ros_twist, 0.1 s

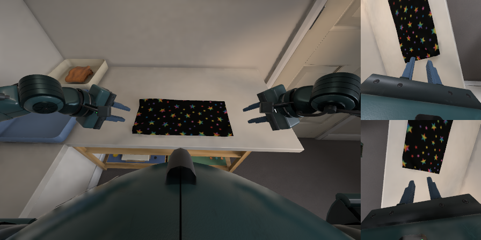R 403 -234 902, 46 28 -84, 75 38 54, 32. L 409 194 901, 46 -38 -80, -65 47 -60, 30. Base. Head 0 52. Camera 105 0 1250, 62 0 -78, 0 -100 0

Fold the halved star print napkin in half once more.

right_twist: {linear: {x: 0.017, y: -0.003, z: 0.009}, angular: {x: -0.26, y: 0.38, z: -0.43}}
right_gripper: {position: 0.032}
left_twist: {linear: {x: 0.004, y: -0.045, z: 0.017}, angular: {x: 0.27, y: 0.31, z: 0.33}}
left_gripper: {position: 0.030}
cmd_vel: {linear: {x: 0.000, y: 0.000}, angular: {z: 0.00}}
head: {pan: 0.00, tilt: 0.00}
